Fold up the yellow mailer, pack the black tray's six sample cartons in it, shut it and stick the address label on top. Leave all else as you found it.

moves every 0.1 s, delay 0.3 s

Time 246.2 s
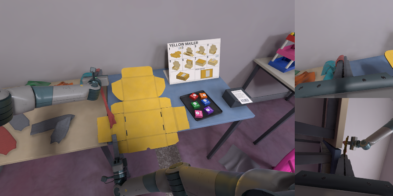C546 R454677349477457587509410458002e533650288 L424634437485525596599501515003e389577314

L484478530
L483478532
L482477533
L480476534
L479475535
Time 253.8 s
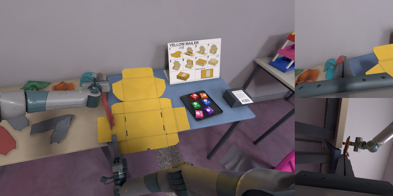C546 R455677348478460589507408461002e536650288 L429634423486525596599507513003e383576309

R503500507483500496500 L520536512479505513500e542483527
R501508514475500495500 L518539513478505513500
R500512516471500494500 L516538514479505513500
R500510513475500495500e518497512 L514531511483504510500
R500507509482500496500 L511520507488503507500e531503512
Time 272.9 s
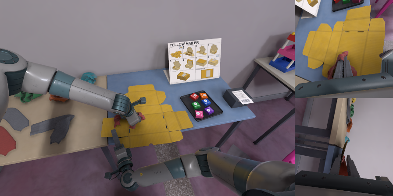C546 R454676351457509590495400507022e563646301 L490668364524590537545524414003e409556323

L500523496
L501520496
L501517497
L500516497
L500517498
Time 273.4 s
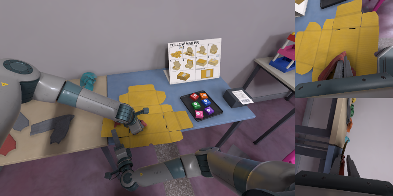C546 R454676351457509590495400508023e563646301 L492678361525590535542522412003e411564323

L500517498
R499494500501500497507
hold
L500514498
hold
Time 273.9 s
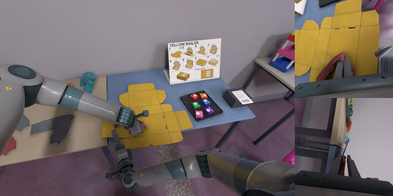C546 R455677351457508590499400508026e564647301 L492681361526590536542523412003e411567323

hold
hold
hold
hold
hold
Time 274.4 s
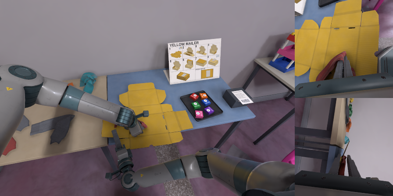C546 R455677351457507590499400508026e564647301 L492681361526590536542523412003e411567323

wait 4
R497495499501504495500 L501514499
R496496498501508495500 L502515500
R497496496500514495500
R498495494500519495500 L503515499
R500495493499522495500
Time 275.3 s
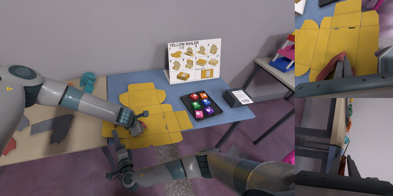C546 R454677352458507590499400508026e563647300 L492681361525590536542523412003e411567323

R501494491499522496500
R495494489499512496500
R489494486499500497500
R483494485499490497500e503496509
R478494483499483497500e513492517
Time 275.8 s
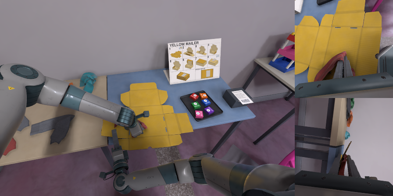C546 R455677352472507596499400507025e555650295 L492682360524591534542522412003e412566324

R476494484499478497500e520488524
R476494486499476498500
R479494489
R483493492500485499500
hold
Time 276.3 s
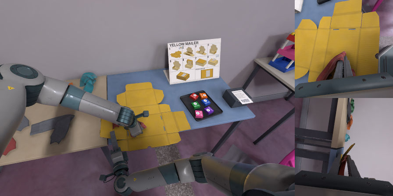C546 R452678349460508592497400507026e559648299 L491682361523591535542523412003e412566324

hold
R488493495500493498500
hold
hold
hold
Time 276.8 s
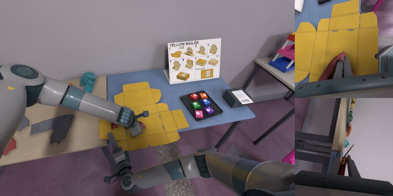C546 R450678348452508587496400507025e562646301 L491682361523590536542524412003e412567324

hold
R490496495498496501500
R492499495497498504500
R493500495496500507500 L507514499
R495499496495502507500 L507516499
R495499496496502504500
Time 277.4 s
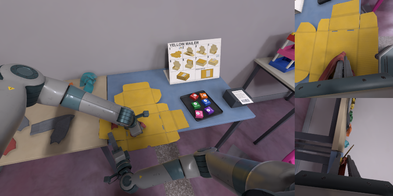C546 R450678348451508587497400507025e562646301 L491682361523590536542524412003e412567324

R494499496496502501500
R494499496
hold
hold
hold
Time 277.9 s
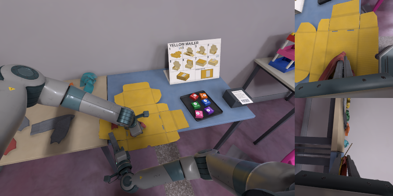C546 R450678348452507587506401511023e562647300 L491682362523590536542524412003e412567324

hold
hold
hold
hold
hold
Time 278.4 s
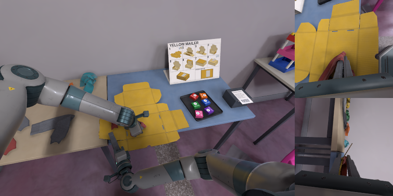C546 R450678348452507587506401511023e562647300 L491682362523590536542524412003e412567324

R496499497498508500500 L506517498
R499499497498515501500 L506518498
R502499499498523501500e458513472
R500500499500497499500 L499500502501500500500
hold
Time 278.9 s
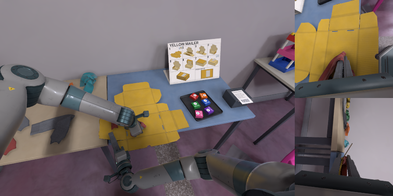C546 R450678349452507588507401511023e560648299 L491682362523590536542524412003e412567324

hold
L498500502501500501500
R499500499
R500500500500500500500 L500500500
L500499499500500500500
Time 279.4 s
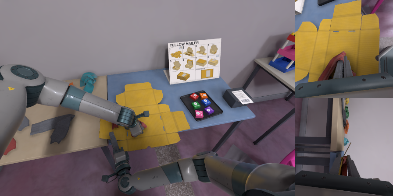C546 R450678348455506589508401511023e560648298 L492682361525590536542523412003e412567324

hold
L501500499
hold
hold
R500499498499501499500 L501502499
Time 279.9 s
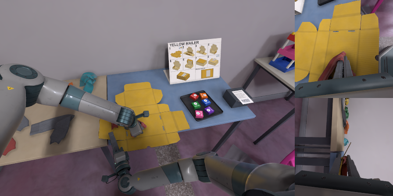C546 R450678348455506589509401511023e561648297 L492682361524590536542523412003e412567323

R500499497498502499500 L502504499
R500499497497504499500 L503505500
R499499496498506499500 L504507501
R500499496498508499500
R500499496499509499500 L504507502
R501499496
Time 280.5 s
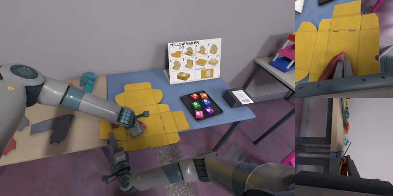C546 R450678348456507589508401512023e560648297 L492682361524590535542523412003e413567324

R501499496
hold
hold
R500499495 L502509502
R499499495499507499500 L502511502
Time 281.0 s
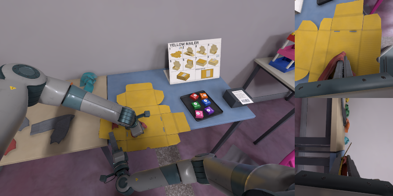C546 R450678348459507591509401512023e559649296 L493682361524591535542523412003e413567324

R500499495499510499500
R501499495498514499500
R503499495498519499500
R504500494498521499500
R506500494498523499500 L502511503
R507500493498523499500
R508500492498524500500
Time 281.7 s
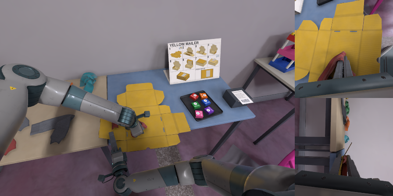C546 R451678349464507593509401511023e556650294 L493682361524591535542523412003e413567324

R509500492498524500500e455503475
R510500491498524500500
R510500490498523500500
R508500490498519500500
hold
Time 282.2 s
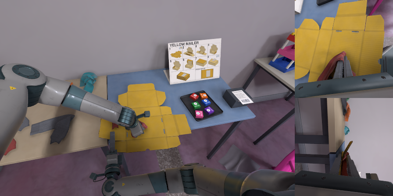C546 R453678350486507599512401508023e543652287 L493682361524590535542523412003e413567324

hold
R503501491497510500500
L501511504
R502501491497508500500
R498501490497504500500
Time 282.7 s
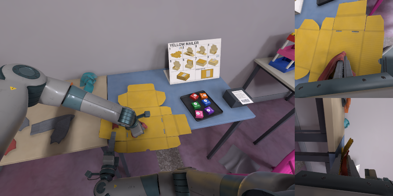C546 R455678349497506600512401507023e539652284 L493682361524590535542523412003e413567324

R494501489498500500500 L501512504
R502499501500500500500 L502500501500500500500
hold
L502500500
hold
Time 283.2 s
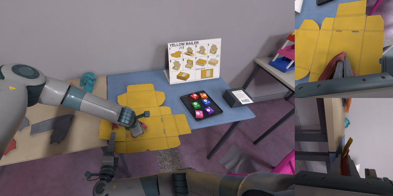C546 R454678348496507600512401507022e539652284 L493682360524591535542522412003e413567324

hold
hold
hold
hold
R501500500 L500501498
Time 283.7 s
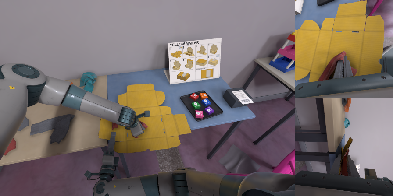C546 R455678349497507600512401507022e539652283 L493682360525591535542522412003e413566324

L500499498
L500494498
L500487499
L500480500
L501477503501499499500
L503479509504497498500
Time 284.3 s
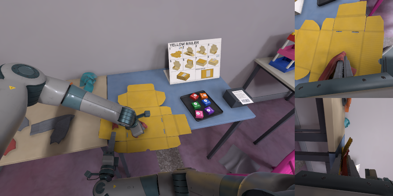C546 R455678349498507600512401507022e538652283 L493681360525591535542522412003e413565324

L505482517507494496500
L507485526510492494500
L507487532513490493500
L507487535514488492500
L506488533514489492500
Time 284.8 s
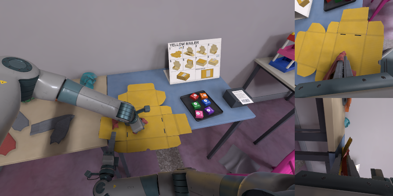C546 R455678349498507600511401507022e538652283 L494673364525588540546525415003e410563323

L505490527512491493500
L504493518509494495500
L502496509
L502498503502498499500
hold
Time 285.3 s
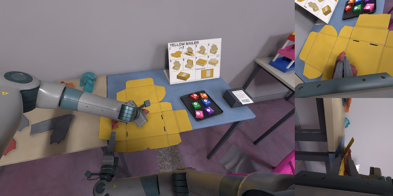C546 R455678349497506600511401507022e539652283 L496668378527576559562534429003e408574321

hold
hold
L500498499501500500500
hold
hold
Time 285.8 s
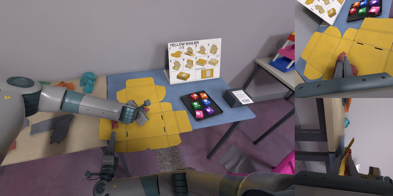C546 R455678349497506600512401507022e538652283 L497668380526574562564534431003e408575321

hold
hold
hold
hold
hold
hold
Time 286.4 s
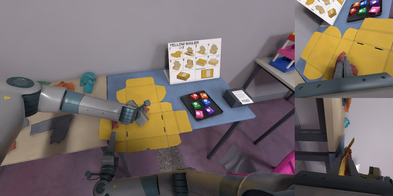C546 R455678349497506600512401507022e538652283 L497668380527574562564535431003e408575321

hold
hold
hold
hold
hold
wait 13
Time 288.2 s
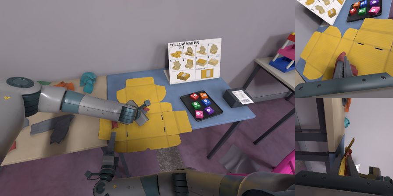C546 R455678349497506600512401507022e538652283 L497668380526574562564535431003e408575321

hold
hold
hold
hold
hold
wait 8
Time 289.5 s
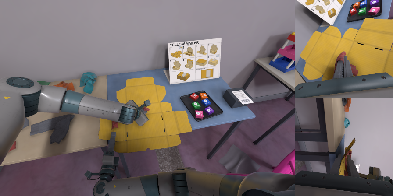C546 R455678349497506600512401507022e538652283 L497668380527574562564535431003e408575321

hold
hold
hold
hold
hold
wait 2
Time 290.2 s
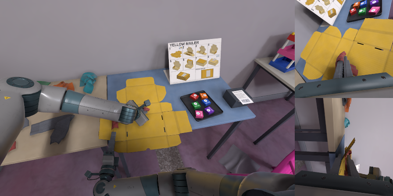C546 R455678349498506600512401507022e538652283 L497668380527574562564535431003e408575321

hold
hold
hold
hold
hold
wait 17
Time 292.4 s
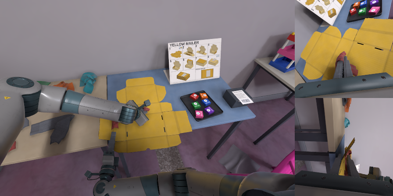C546 R455678349497506600512401507022e538652283 L497668380527574562564535431003e408575321

hold
hold
hold
hold
hold
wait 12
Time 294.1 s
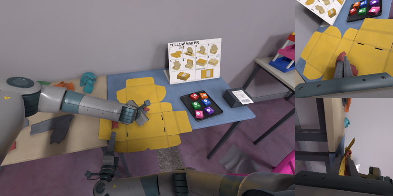C546 R455678349497506600512401507022e538652283 L497668380527574562564535431003e408575321

hold
hold
hold
hold
hold
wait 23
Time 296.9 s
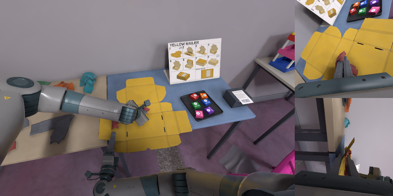C546 R455678349497506600511401507022e538652283 L497668380527574562564535431003e408575321

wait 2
L500499499
L498499498
L495499498
L494499497
L494499497
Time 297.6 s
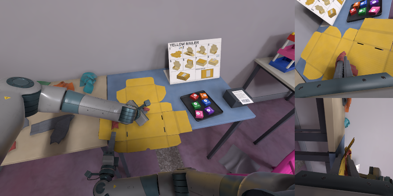C546 R455678349497506600512401507022e538652283 L497668380527574562564535431003e408575320

L494500497
L494500497
L493499497
L493499498
L493499498
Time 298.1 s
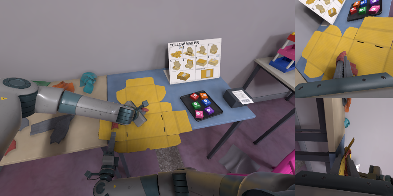C546 R455678349497506600511401507022e539652283 L494668379527574562564535431003e405575319

L494499497
L494499497
L494499497
L494499497
L494499497
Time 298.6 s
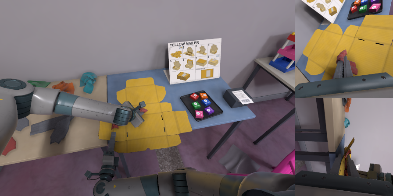C546 R455678349497506600512401507022e539652283 L491668378527574562564535431003e402575318

L493499497
L493499497
L494499497
L494499497
L494499497
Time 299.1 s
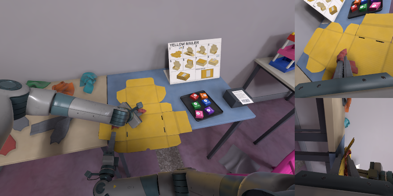C546 R455678349497506600512401507022e538652283 L488669377527574562564535431003e400575317

L494499497
L494499497
L494499497
L494499497
L494499497
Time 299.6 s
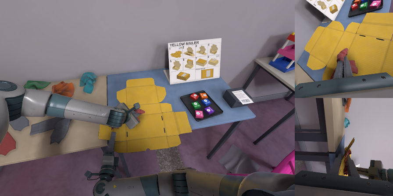C546 R455678349497506600512401507022e538652283 L485669377527574562564535431003e398575316

L493499497
L493499497
L493499497
L494499497
L494499497
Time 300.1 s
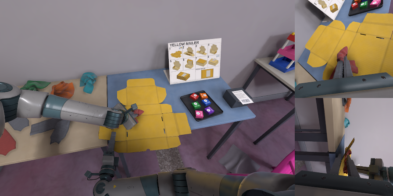C546 R455678349497506600512401507022e539652283 L483669376527574562564535431003e395575315

L494499497
L494499498
L494499498
L494499498
L493499498
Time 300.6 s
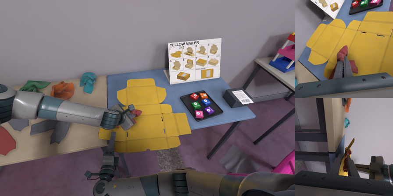C546 R455678349497506600512401507022e539652283 L479670375527574562564535431003e392575314

L494499498
L494499498
L494499497
L494499497
L494499497
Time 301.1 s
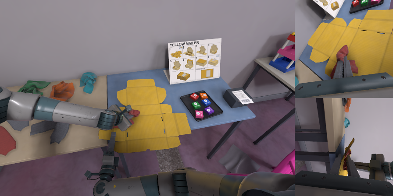C546 R455678349497506600512401507022e539652283 L476670374527574562564535431003e390574312

L494499497
L494499497
L494499496
L494499496
L494499497
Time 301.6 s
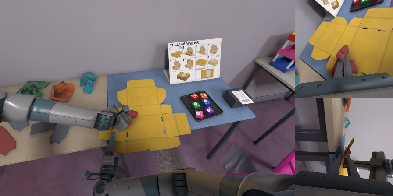C546 R455678349497507600512401507022e539652283 L473670373527574562564535431003e387574311

L494500497
L494500497
hold
hold
hold
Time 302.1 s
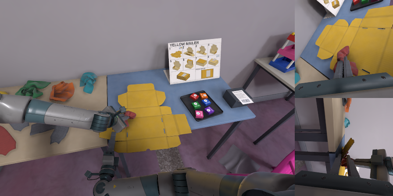C546 R455678349498507600512401507022e539652283 L470670372527574562564535431003e384574309

hold
hold
hold
L501499500
hold
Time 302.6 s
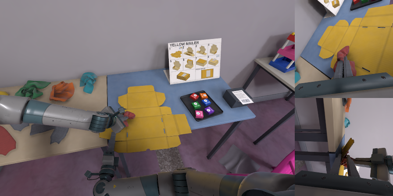C546 R455678349498507600512401507022e539652283 L469670372527574562564535431003e384574309

hold
L501499500
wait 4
L499496500498496499500
L497492502494490497500
L493486505489480493500e501490503
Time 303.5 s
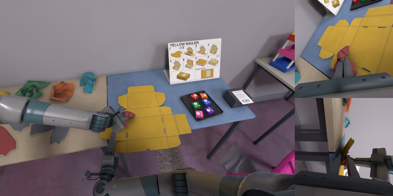C546 R455678349498507600512401507022e539652283 L469671372527574562564535431003e384574309

L489481507483472489500
L485477508479465486500
L484474509477461484500
L484475509479459484500
L483479510482459485500
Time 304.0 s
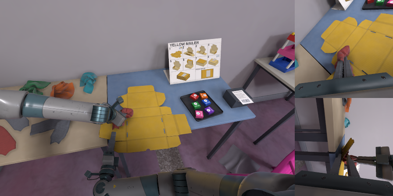C546 R455678349498507600512401507022e539652283 L465665375518582555586514451003e384569310

L480486512486457487500
L476491515489454488500
L473495516491452489500
L472496515492451490500
L471496516492451490500e506506503
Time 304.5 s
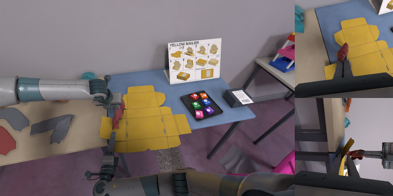C546 R455678349498507600512401507022e539652283 L458657379509591540599487507003e384564311

L471496516492450490500e508506504
L470497517492450490500e508505504
L471497516492451490500e509505505
L471498517493451490500
L472500517494451490500
